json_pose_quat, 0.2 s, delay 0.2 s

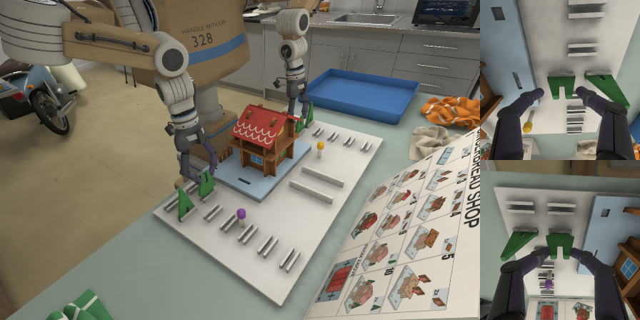R 323 -335 92, 18 0 -98, 0 100 0, 29, tips 0 -23 145, 0 23 146. L 379 81 77, 17 1 -99, 0 100 1, 52, tips 0 34 146, 0 -34 146. Base. Camera 736 -660 528, -52 60 -61, 78 62 -7
{"right": {"position": [0.323, -0.335, 0.092], "rotation": [0.089, -0.002, 0.996, 0.000], "gripper": 0.029, "thumb": [0.000, -0.023, 0.145], "index": [0.000, 0.023, 0.146]}, "left": {"position": [0.379, 0.081, 0.077], "rotation": [0.086, -0.001, 0.996, 0.003], "gripper": 0.052, "thumb": [0.000, 0.034, 0.146], "index": [0.000, -0.034, 0.146]}, "base": [0.000, 0.000, 0.000]}

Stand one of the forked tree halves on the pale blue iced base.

{"right": {"position": [0.328, -0.331, 0.113], "rotation": [0.089, -0.060, 0.994, 0.007], "gripper": 0.015, "thumb": [0.000, 0.000, 0.136], "index": [0.000, -0.011, 0.130]}, "left": {"index": [0.000, -0.034, 0.147]}}
